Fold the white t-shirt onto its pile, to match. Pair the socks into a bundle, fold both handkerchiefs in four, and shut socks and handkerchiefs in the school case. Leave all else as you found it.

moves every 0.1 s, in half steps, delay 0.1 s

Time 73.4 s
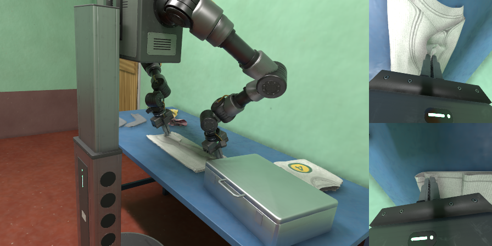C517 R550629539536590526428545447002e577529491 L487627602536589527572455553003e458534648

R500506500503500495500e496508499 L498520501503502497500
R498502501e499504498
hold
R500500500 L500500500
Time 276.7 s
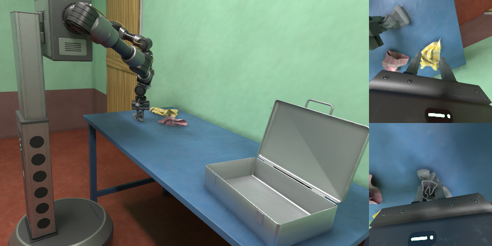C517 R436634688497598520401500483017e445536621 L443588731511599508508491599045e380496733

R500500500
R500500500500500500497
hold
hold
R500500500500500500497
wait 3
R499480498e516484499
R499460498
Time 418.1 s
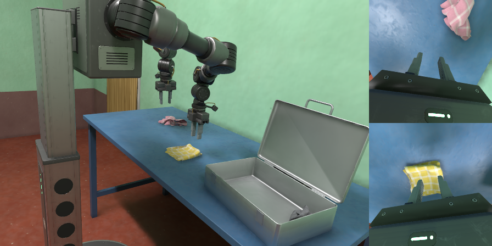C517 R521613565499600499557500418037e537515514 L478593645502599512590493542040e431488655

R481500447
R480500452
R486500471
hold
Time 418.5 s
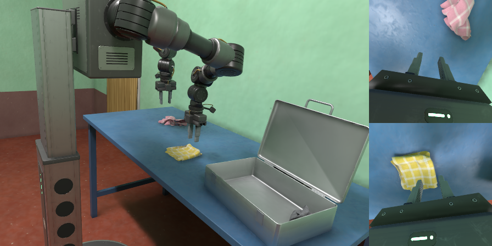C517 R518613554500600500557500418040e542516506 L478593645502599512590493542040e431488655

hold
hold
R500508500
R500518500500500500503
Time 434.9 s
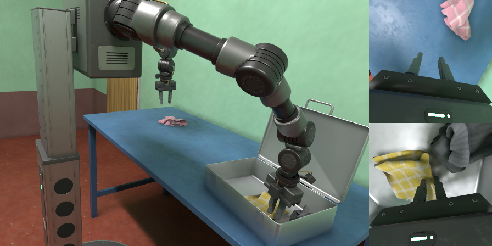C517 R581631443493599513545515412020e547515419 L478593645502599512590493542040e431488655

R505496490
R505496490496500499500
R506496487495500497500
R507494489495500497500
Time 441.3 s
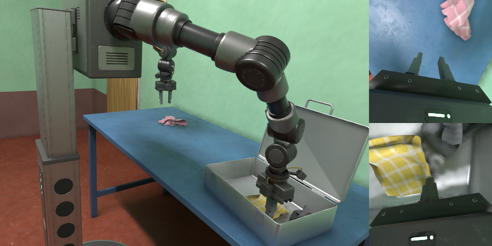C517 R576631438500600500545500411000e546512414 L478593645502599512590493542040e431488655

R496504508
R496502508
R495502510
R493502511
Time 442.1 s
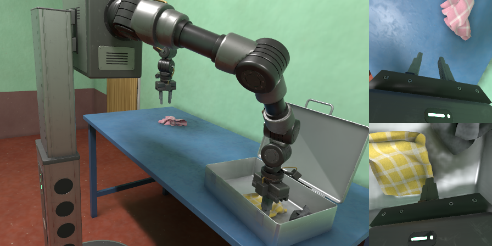C517 R574632442500600500545500411000e546513416 L478593645502599512590493542040e431488655

R494500508
R496500506
R497496505
R497490503
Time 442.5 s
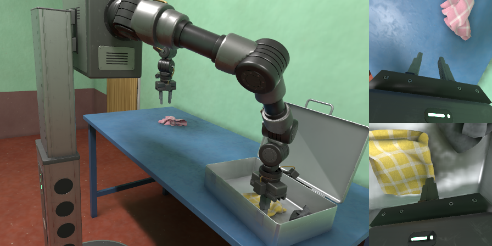C517 R573632444500600500546500411000e546513416 L478593645502599512590493542040e431488655

R499482503
R497478503
R497476505
R496476508500500500514
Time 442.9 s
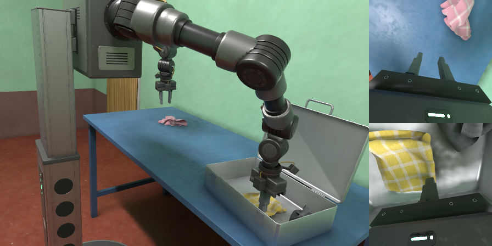C517 R572627444500600500545500411000e546510414 L478593645502599512590493542040e431488655

R497474509500500500506
R497472511500500500508
R495470516
R496468520500500500496
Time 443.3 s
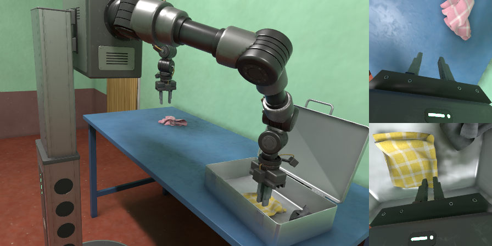C517 R571621447501600500546500411006e546507412 L478593645502599512590493542040e431488655

R497466522
R495462525501500502504
R495460529e509474508
R495458529500500500506e509476510
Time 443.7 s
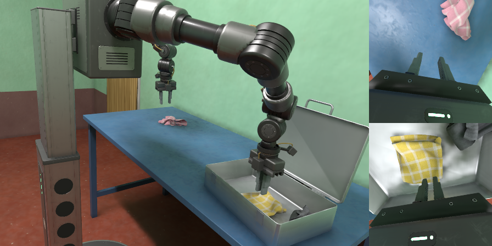C517 R571615452500600501545501411014e546504412 L478593645502599512590493542040e431488655

R495454531
R495456531
R496472520
hold
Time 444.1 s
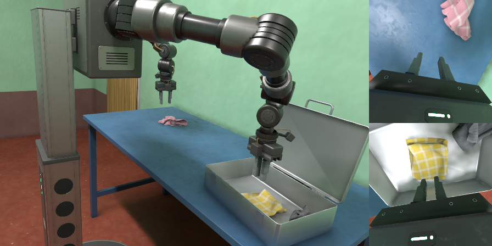C517 R570605458501600501546500411020e548499413 L478593645502599512590493542040e431488655

hold
hold
hold
R490488516501504502504 L497504505501494497500
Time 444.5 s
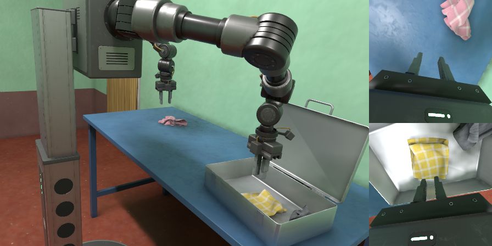C517 R570605458500600501546500411020e548499414 L478593645502599512590493542040e431488655

R481474532501508502500 L497506511501490497503
R475468540501512502500 L496508514501488497500
R475470538501512504500 L496510512501486496495
R476470537503512503500 L496510512501486496500
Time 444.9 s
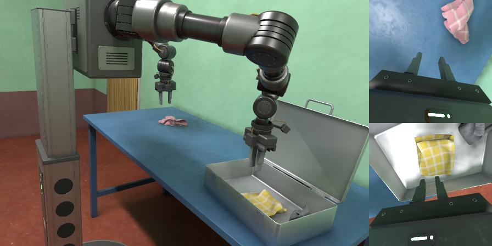C517 R566600465499600501540501408024e549498415 L478594647503599513587491549043e430489655

R476472537503512503500 L496506512501486497495
R473476540503514503500 L497506511501486497500
R473482540503514503500 L497508511499486496500
R474486542503514503500 L496510514499486496500
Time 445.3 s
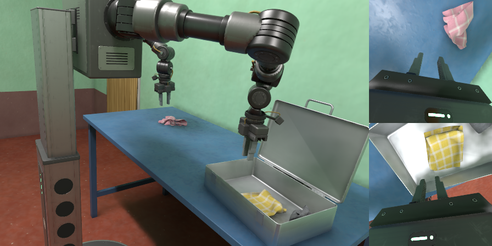C517 R560595473497600504530504405024e550496418 L477596649504599514581488557037e428490656

R475490544503514503504 L496510514501486497500
R471496547504516505500 L497508511501486497503
R471500545504516505500 L497508511501486496500
R473500545504516505497e513500532 L497508511501484496500
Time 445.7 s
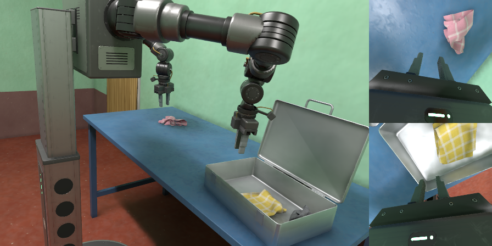C517 R555593482495600507519508402028e552497423 L477598652505599514574487566040e426492656

R471498547503516503500 L496510512501484496495
R472498549503518503500 L496510512501486496500
R470500550504518505500 L496508512499486496500
R472500549504518505500 L497508511499484498500
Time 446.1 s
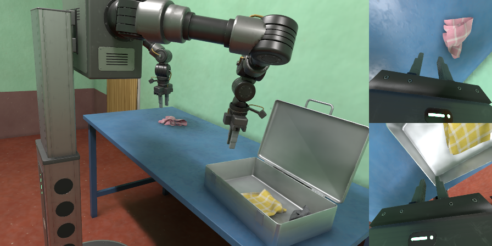C517 R549593493494599510506510401025e555498430 L476600655507599515566484574035e424495657

R473500551504518505500 L497508511501484497500
R471500552506518504500 L497510511501484496500
R471500552506520504500 L497510511501484496500e496504501
R469500554504520507500 L497510511501484496503
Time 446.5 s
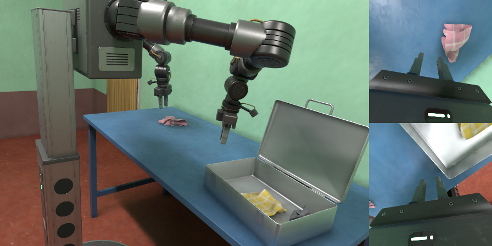C517 R542593505492599515490514401025e557501440 L475602657507598516555483582035e423497657

R471500554504520507500 L497508511501484496500
R472500556506520506500 L496510512501484497500
R470500556506520506500 L497510511501484496494
R470500556504522507500e502508546 L499510511499484496500
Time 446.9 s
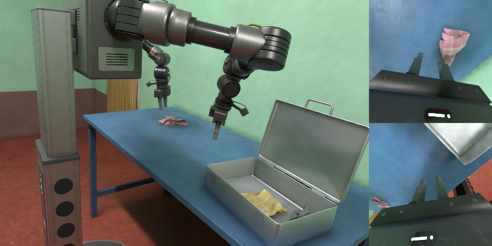C517 R535593517489597520475516405025e558504448 L475604660508598518544481588038e422498658

R470498556504522507500 L497510511499484496500
R469498559506522506500 L497510511501484496500
R469500559506522506500 L496512512501482497500
R469500559505524509500 L497510511501482497500
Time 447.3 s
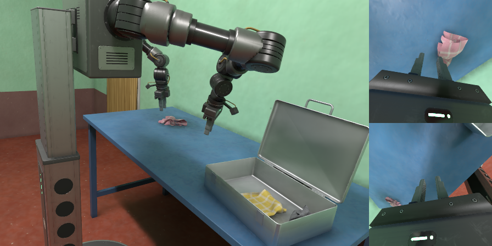C517 R530593528488596525460518410025e558506455 L474606662508598518534480592032e421500658

R469500561505524509500 L499510511501484496500
R468500563507524508500 L497510511501484496500
R466500564508524510500 L496510512501482496503
R468498563506524511500e492514545 L497510511501482496500
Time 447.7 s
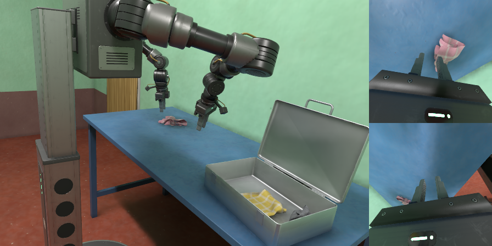C517 R523593541487594531444519419025e557510465 L474609665508598520521479595032e420502657

R468500563506524511500e490514547 L497510511501482496500
R467498568508524510500e488518546 L499510511501482496496
R467500568506526513500e485522545 L497512511501482496495
R466498568506526513500 L499510511501482496500
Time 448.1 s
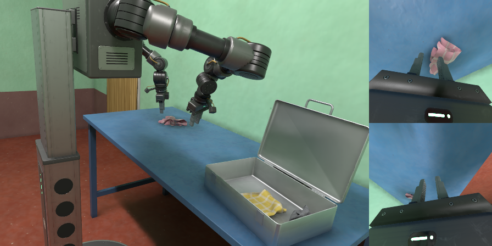C517 R515593557485591538427516434025e554515478 L473611667509597522506478597031e420505657

R466500568506526513500 L497512511501482496500
R466500570507526515500 L497512511501482496500
R469500565507524515500 L497510509501482496500
R480498540505516509500 L500504506
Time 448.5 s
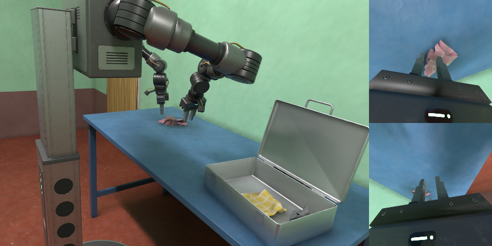C517 R509593570484588544415510448025e550519485 L473614670509597523493478597030e419507657

R492498513
L501500497
hold
hold
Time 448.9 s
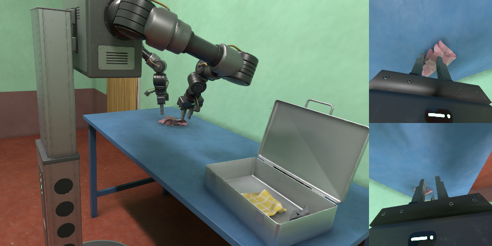C517 R507593574484587546413509452025e549521489 L473614670509597523491478597030e419508657

hold
L495506504501492496500
L490512508501484489503
L488514508500482487500
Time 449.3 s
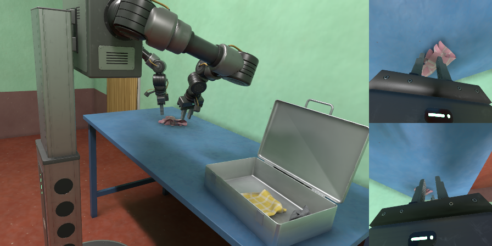C517 R507593574484587546413509452025e549521488 L472616671511596524484478596030e417509657

L489514510500482487500
L488516508500480487495
L490514509500482487500
L489514510500482487500e478508503
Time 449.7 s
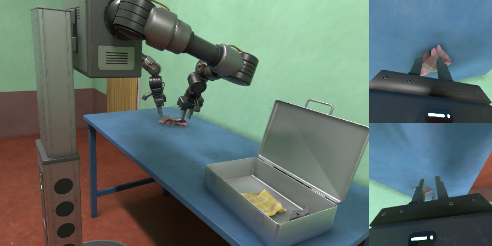C517 R507593574484587546413509452025e549521488 L470618672516595526471480593033e413511658

L488514508498482488500
L488516508498482488500
L488514508498482488500
L488514508498482486500
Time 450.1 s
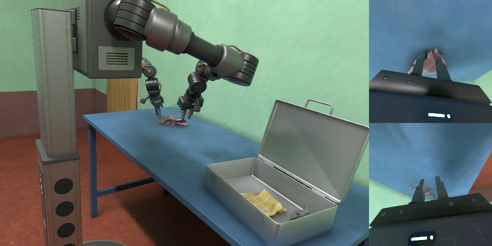C517 R507593574484587546413509452025e549522488 L468622674520594527457484589028e408513658

L490514508498482486500
L490516509498482486503
L490516508498484488500
L489514510498484488495
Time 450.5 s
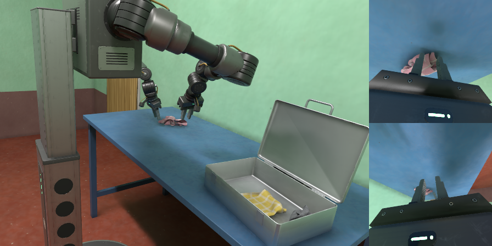C517 R507593574484587546413509452025e549522488 L465625676526592529443491582031e402517658

L489514510498482486494
L488514508498482486500
L490514508498484486500
L493508504
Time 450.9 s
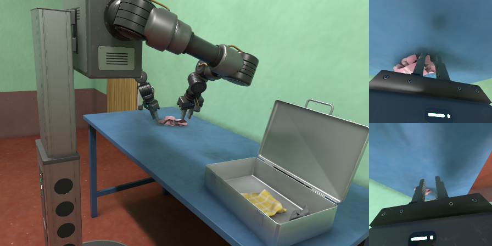C517 R507593574484587546413509452025e549522488 L463628678530590530433497575025e398519657

hold
L502500499500500500500
hold
hold
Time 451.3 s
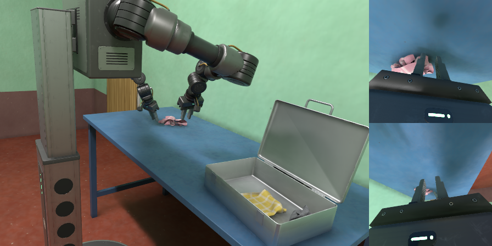C517 R507593574484587546413509452025e549522488 L463629679532590531431499573025e396520657

L503504503
L506510506
L509512510
L509510510
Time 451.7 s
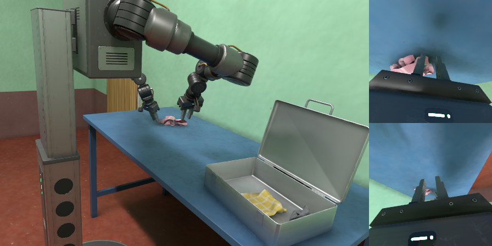C517 R507593574484587546413509452025e549522488 L463630680532590531431499573025e398521657

L509508510
L509508508
L509508508e516502497
L509506508
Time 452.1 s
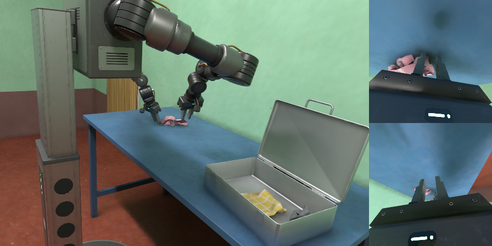C517 R507593574484587546413509452025e549522488 L465632682532590531432499573025e400523656

L509504508
L506504506
L506504506
L506504506
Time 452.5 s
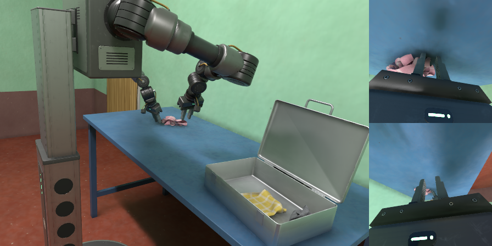C517 R507593574484587546413509452025e549521488 L467634683532590531432499573025e403524655

L506502504
hold
L500498500
hold
hold
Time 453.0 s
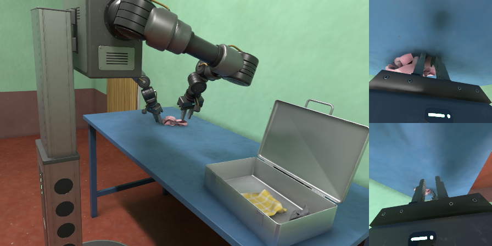C517 R507593574484587546413509452025e549521488 L468634684532590531432499573025e404524655

hold
L500500500500500500491
L501500502500500500484
hold
L502500499
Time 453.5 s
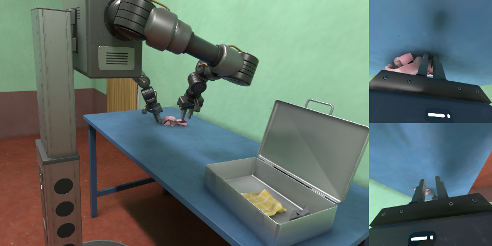C517 R507593574484587546413509452025e549521488 L468634684532590531432499573008e404524655

L502500499500500500497
hold
L501500502500500500505
hold
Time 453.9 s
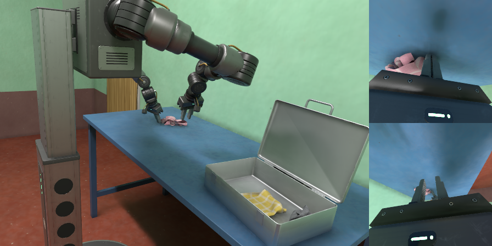C517 R507593574484587546413509452025e549521488 L468634684532590531432499573002e405525655

hold
L500500500500500500495
hold
hold
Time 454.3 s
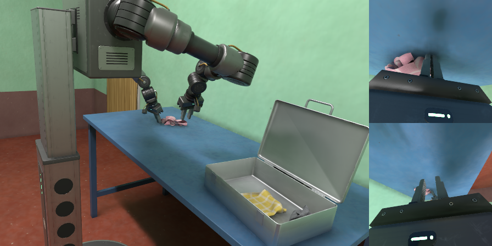C517 R507593574484587546413509452025e549521488 L468634685532590531432499573004e405525655

hold
hold
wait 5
L497486499500502500500
L497474497500504500500
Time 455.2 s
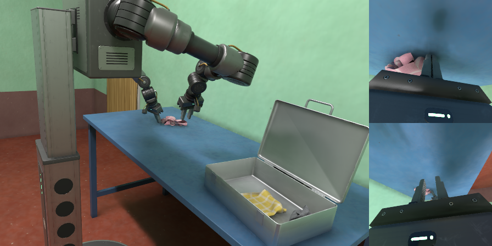C517 R507593574484587546413509452025e549521488 L468634684532590531432499573001e405525655

L497468497500504500500
L499470496501504502500
L497470497501504502500
L499468496501504502500
